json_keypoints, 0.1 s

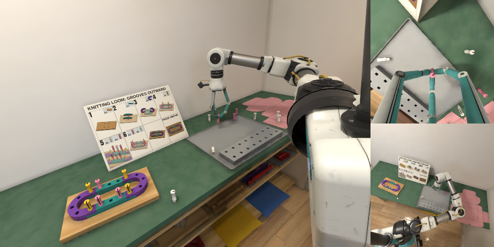R 447 -490 895, 0 0 -100, -18 -98 0, 7, tips 0 -9 199, 9 6 199, -9 5 199. Base. Camera 159 288 1271, 48 -76 -44, -87 -49 -11
{"arm": {"points": [446.2, -490.1, 1014.9, 449.1, -477.1, 894.9, 444.2, -503.9, 894.9], "thumb": [0.0, -9.3, 198.6], "index": [9.3, 5.6, 198.7], "middle": [-8.6, 4.9, 198.9]}, "base": [0.0, 0.0, 0.000]}

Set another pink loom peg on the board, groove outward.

{"arm": {"points": [475.9, -415.7, 1021.9, 477.6, -406.1, 901.9, 473.7, -425.7, 901.9], "thumb": [0.0, -1.6, 195.7], "index": [-1.7, -1.2, 194.5], "middle": [3.3, -2.0, 194.0]}, "base": [0.0, -0.2, 0.000]}
